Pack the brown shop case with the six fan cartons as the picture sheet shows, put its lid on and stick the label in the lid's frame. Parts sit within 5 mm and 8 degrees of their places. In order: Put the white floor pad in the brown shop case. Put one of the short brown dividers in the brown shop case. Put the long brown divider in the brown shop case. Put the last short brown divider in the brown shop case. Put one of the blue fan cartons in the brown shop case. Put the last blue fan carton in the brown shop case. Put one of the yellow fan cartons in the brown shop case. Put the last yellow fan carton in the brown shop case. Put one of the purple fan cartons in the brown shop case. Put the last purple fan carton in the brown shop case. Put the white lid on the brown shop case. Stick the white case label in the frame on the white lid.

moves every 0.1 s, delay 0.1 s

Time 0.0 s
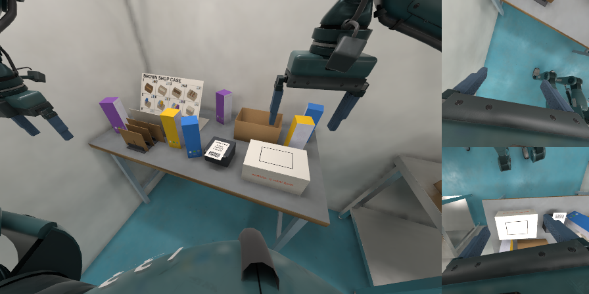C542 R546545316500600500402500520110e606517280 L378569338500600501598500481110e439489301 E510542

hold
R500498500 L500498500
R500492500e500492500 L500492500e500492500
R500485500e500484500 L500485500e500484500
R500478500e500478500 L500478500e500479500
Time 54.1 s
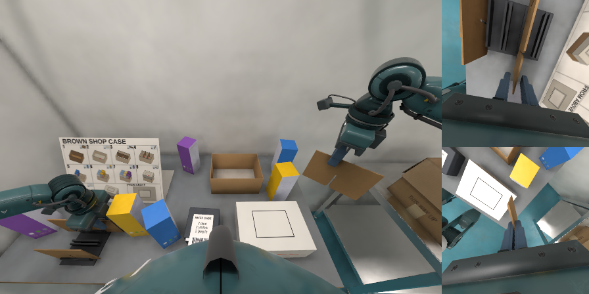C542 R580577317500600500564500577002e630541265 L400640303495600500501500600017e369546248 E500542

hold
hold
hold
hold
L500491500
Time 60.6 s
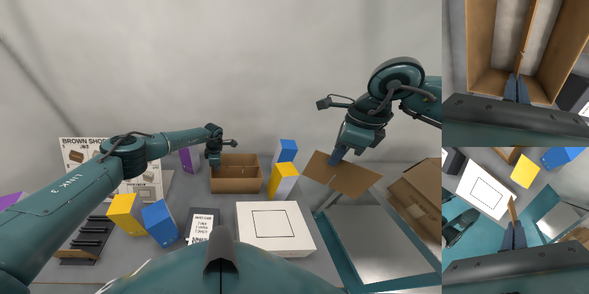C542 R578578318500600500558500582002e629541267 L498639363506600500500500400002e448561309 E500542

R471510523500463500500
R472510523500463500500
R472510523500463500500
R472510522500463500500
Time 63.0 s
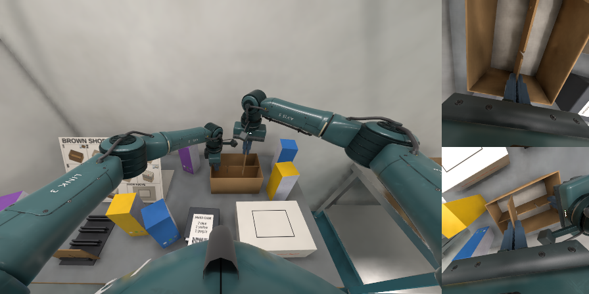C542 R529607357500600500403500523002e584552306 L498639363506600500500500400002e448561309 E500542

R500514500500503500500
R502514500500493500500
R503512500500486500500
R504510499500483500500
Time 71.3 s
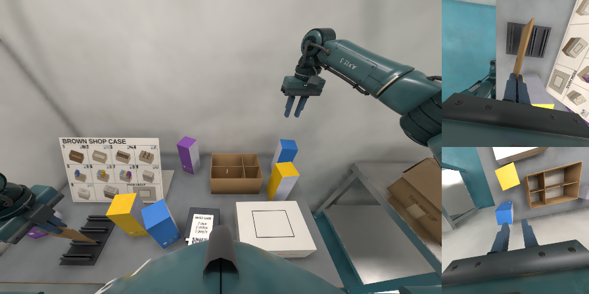C542 R568570368500600499400500501026e597533301 L394607288500600500515500599002e369542218 E500542

L533461520499512500500
L538470524499514500500
L543482527500515500500
L546493528500516500500
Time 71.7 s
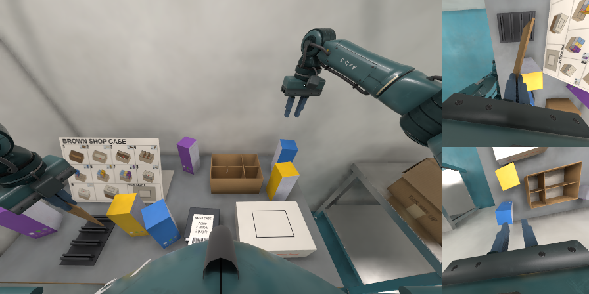C542 R568570368500600500400500501026e597533301 L408591297500600500531500595002e367541234 E500542

L548498528500517500500e511491560
L548500528500517499500e516491559
L547499529501517499500e522490557
L548500529500517500500
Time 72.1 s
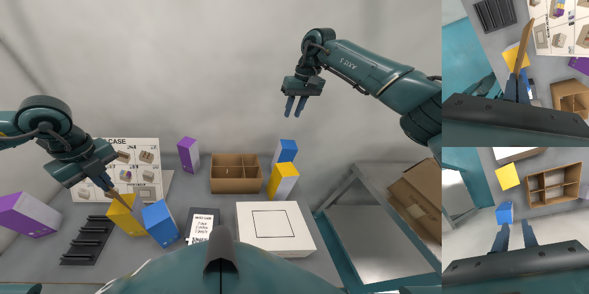C542 R568570368500600500400500501026e596533301 L428589308499600500553501585002e372537260 E500542

L548501529501517500500
L547503529501516499500
L547504529501516499500
L547507529500517500500
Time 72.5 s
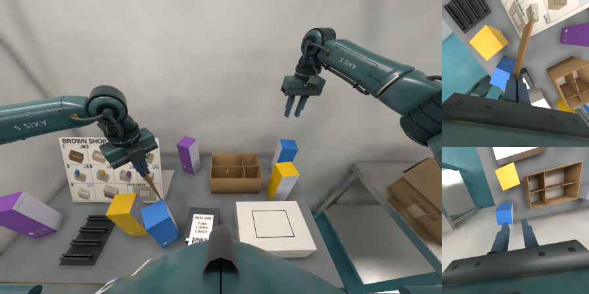C542 R568570368500600500400500501026e596533301 L449589320499600500572500569002e384535282 E500542

L547510528500517500500
L546512528500517500500
L546512528501516499500e544502529
L546512529501516499500
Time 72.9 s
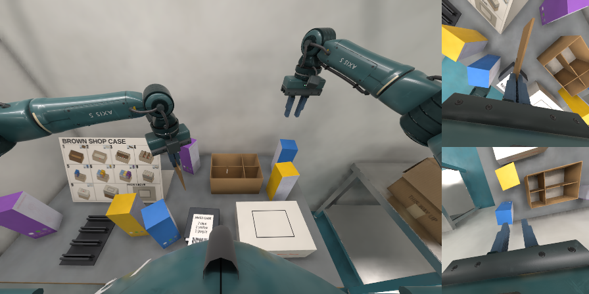C542 R568570368500600500400500501026e596533301 L469593332499600499587501549002e402537299 E500542

L546512529501517500500
L546512529501517500500
L546512529501516500500
L546512529501516500500
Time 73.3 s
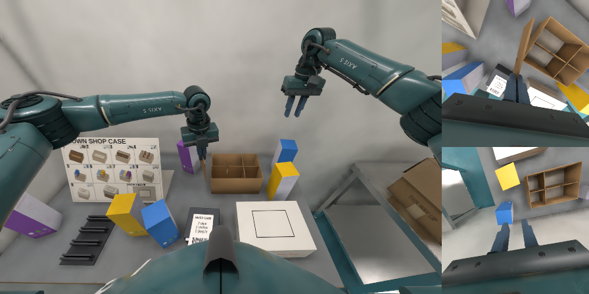C542 R568570368500600500400500501026e596533301 L489598344499600500596501527002e423538308 E500542

L547512529501517500500
L540511525501514499500
L527508518501510499500
L514504511501506500500
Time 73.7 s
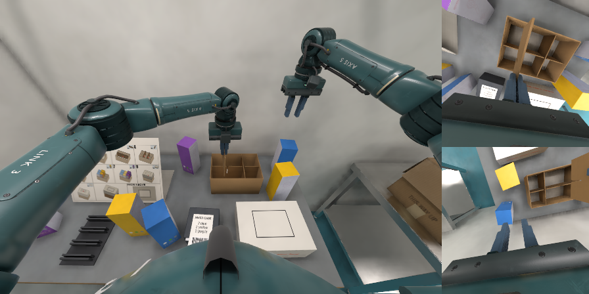C542 R568570368500600500400500501026e596533301 L508603355500600500600500504002e447542311 E500542

hold
L500500502500500500500
hold
hold
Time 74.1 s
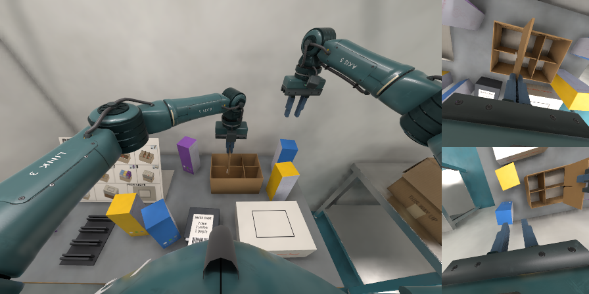C542 R568570368500600500400500501026e596533301 L512604357500600500600500499002e453543311 E500542

L501503500500493500500
L502506500500485500500
L502508500500482500500
L502507500500483499500
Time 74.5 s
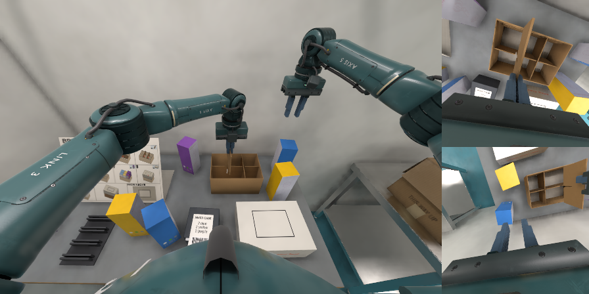C542 R568570368500600499400500501026e596533301 L512605358500600500600500510002e454544311 E500542

L502509500500484499500
L501512500500487500500
L500514500500497500500
L498514499500507500500
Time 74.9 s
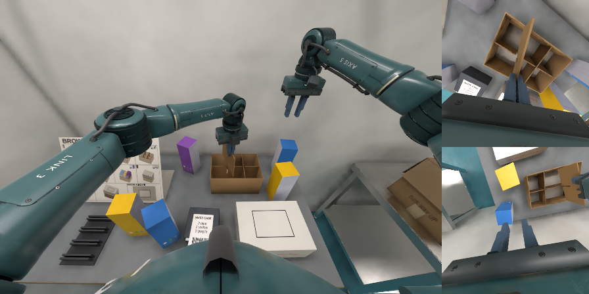C542 R568570368500600499400500501026e597533301 L513609358500600500595500532002e455546311 E500542

L497512499500514500500
L496510499500517500500
L496509500500517500500
L497510500500516500500
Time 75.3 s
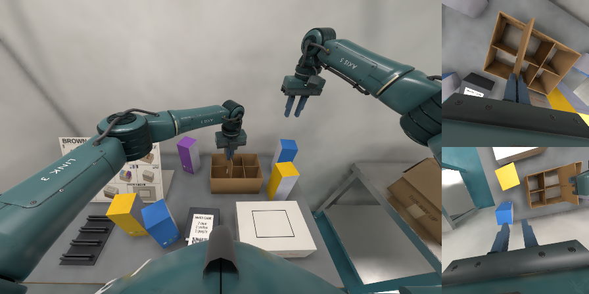C542 R568570368500600499400500501026e596533301 L512614357500600500599500516002e454549311 E500542

L498517500500511500500
L499525500
L500530499
L501530500
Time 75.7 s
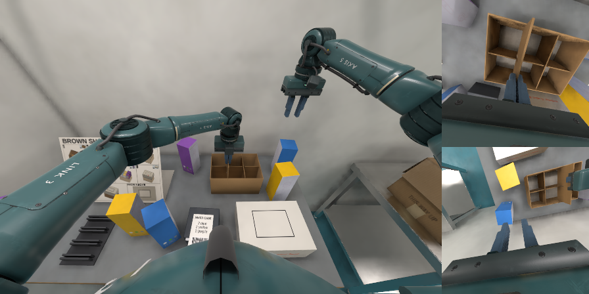C542 R568570368500600500400500501026e596533301 L511622357500600500600500500002e454553310 E500542

L501530500
L500528500
L500524500
L500517500
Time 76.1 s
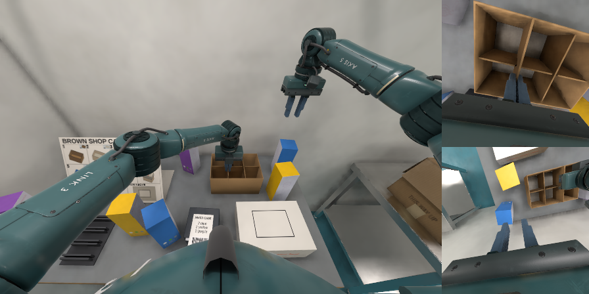C542 R568570368500600499400500501026e596533301 L511634357500600500600500501002e458559308 E500542

L500509500
hold
hold
L500500500500500500524
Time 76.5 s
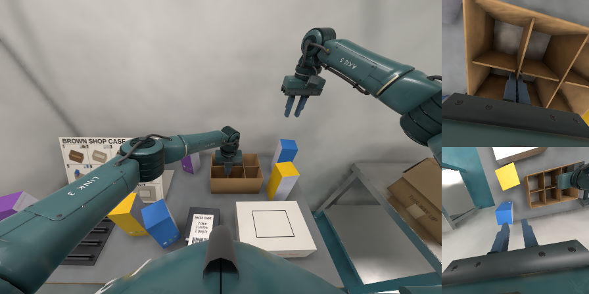C542 R568570368500600500400500501026e596533301 L511639357500600500600500501002e459562307 E500542

hold
hold
hold
hold
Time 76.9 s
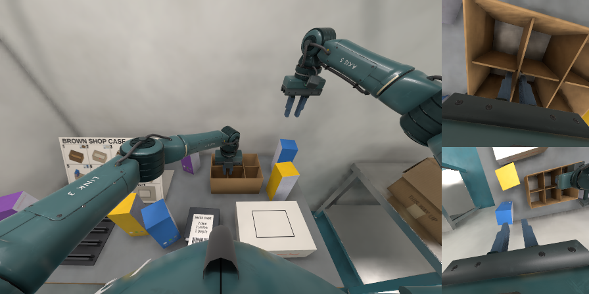C542 R568570368500600499400500501026e596533301 L511639357500600500600500501020e459562307 E500542

hold
R501503501501500500540 L500497500
R508520506506503500540 L499478500
R516539511510505499540 L496458499
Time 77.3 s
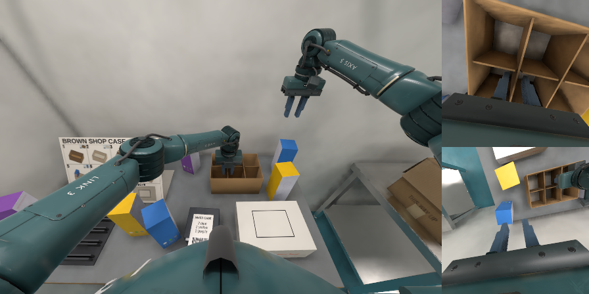C542 R569571368500600501400500501033e597533301 L511638357500600500600500501026e459562307 E500542

R521548514512506499540 L486453493
R521548515513506499540 L474459486
R520548515513507500540 L462467482
R519546513513506500540 L457472479
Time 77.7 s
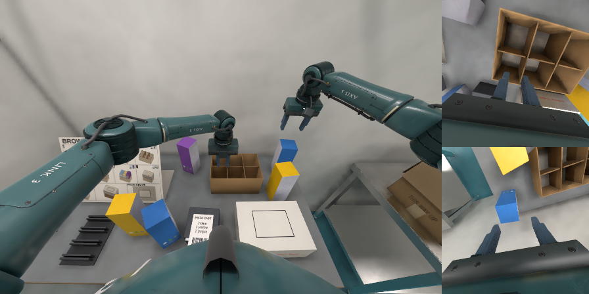C542 R577591374502598518401501510069e605542296 L503619353500600500600500500026e446552311 E500542

R515535510510505500500 L456475477
R510521507506503499500 L456475477
R504509503503501499500 L455476478
R501503501 L455476478
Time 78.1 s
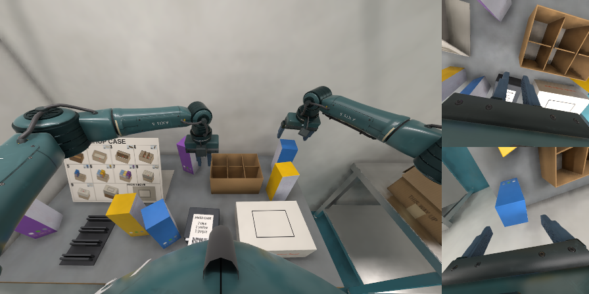C542 R583604378505595530401500516104e609549292 L485608344500600501600500500026e423544308 E500542

L455476478
L456475478
L455475478
L456475478
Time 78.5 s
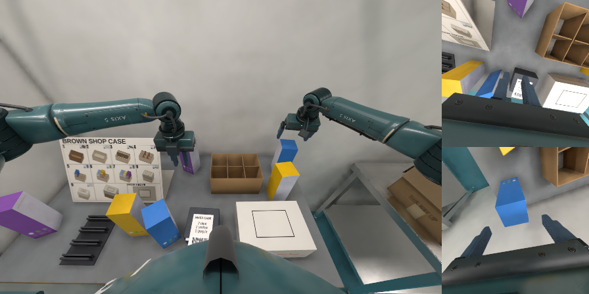C542 R583604378505595530401500516104e609549292 L466598335501600501600499500026e403539299 E500542

L456476478e464487467
L456476478
L455475478
L455475478
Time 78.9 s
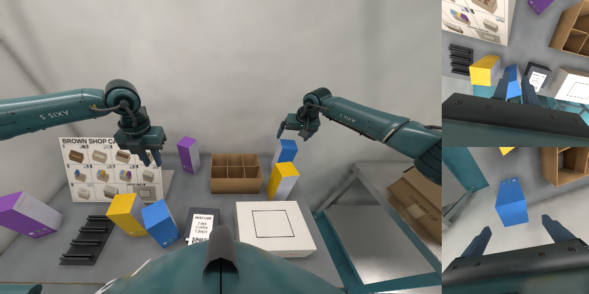C542 R583604378505595530401500516104e609549292 L448587326501600501600499500026e387534285 E500542

L456476478
L459477480
L474486487
L490495496
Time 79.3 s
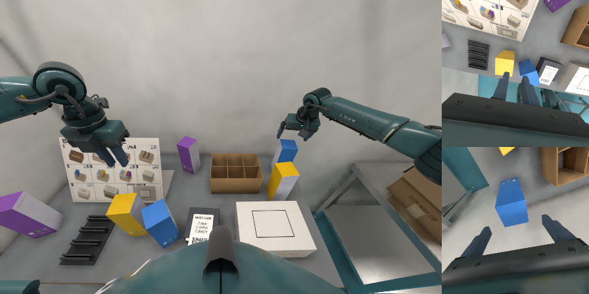C542 R583604378505595530401500516104e609549292 L430577318501600501600499500026e376534269 E500542

L499500500
hold
R500503500500500500490
R502520504500499501500
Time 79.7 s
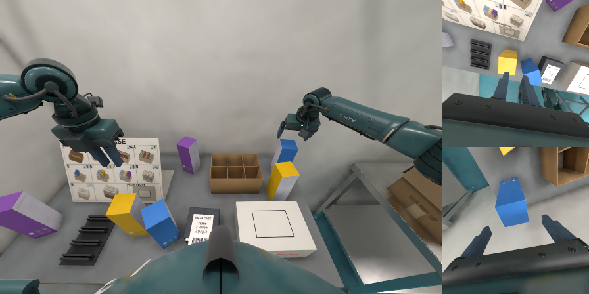C542 R583604378505595530401500516104e609549292 L429577317500600500600500500026e375534266 E500542

R505537508500498501500
R505539506500498500500
R502529502
R500515500
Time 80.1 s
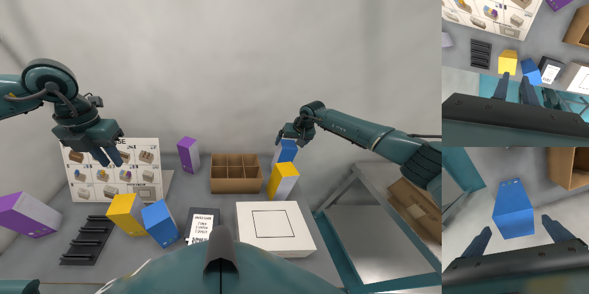C542 R585617380504595530401499514099e607554293 L429577317500600500600500500026e375534266 E500542

R500505500
hold
hold
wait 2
R500500500500500500471
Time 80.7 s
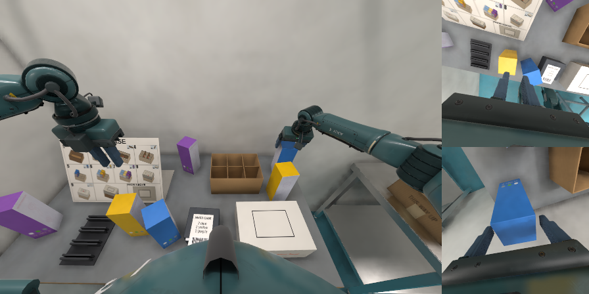C542 R585620380504595530401500514094e606556293 L429577317500600500600500500026e375534267 E500542

hold
hold
hold
hold
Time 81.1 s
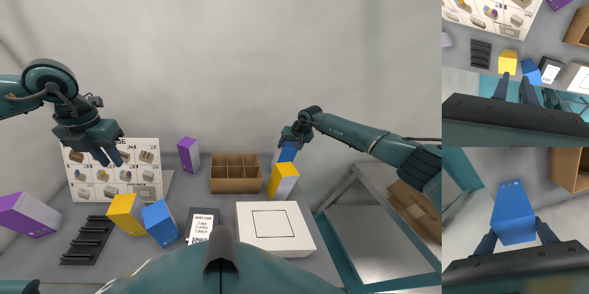C542 R585620380504595530401500514070e606556293 L429577317500600500600500500026e375534267 E500542

hold
R495489498500503500500
R485471496500508500500
R477457494500511500500
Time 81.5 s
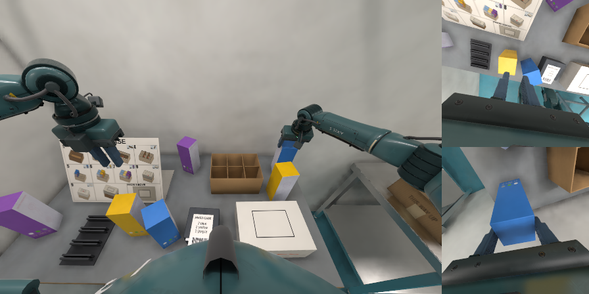C542 R583617379505595530401500517069e606556293 L429577317500600500600500500026e375534266 E500542

R474453492500513500500
R474453492500513500500
R473454493500513500500
R469458491500515500500
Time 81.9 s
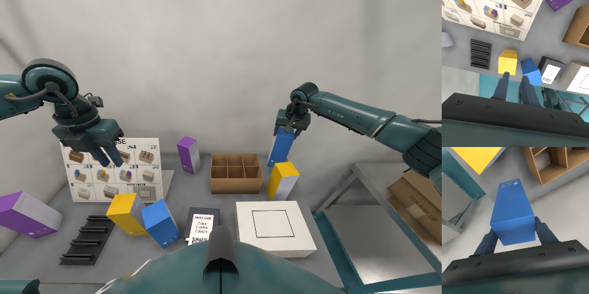C542 R573598376510595529406500535069e605548295 L429577317500600500600500500026e375534267 E500542

R463466489500518500500
R457477487500521500500
R453488486500524500500
R451495485500525500500
